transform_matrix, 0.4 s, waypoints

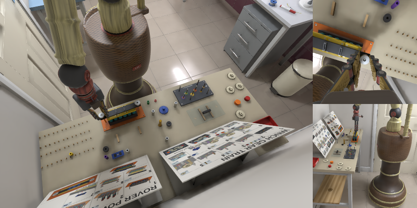R 423 -316 104, 1 0 -100, 16 -99 0, 24. Base. Camera 812 -298 774, -38 28 -88, 57 82 2
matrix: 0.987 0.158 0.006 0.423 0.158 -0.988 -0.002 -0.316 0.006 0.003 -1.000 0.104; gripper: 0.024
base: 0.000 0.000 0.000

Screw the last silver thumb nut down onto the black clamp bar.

matrix: 0.996 0.087 -0.003 0.421 0.087 -0.996 0.002 -0.314 -0.003 -0.003 -1.000 0.104; gripper: 0.000
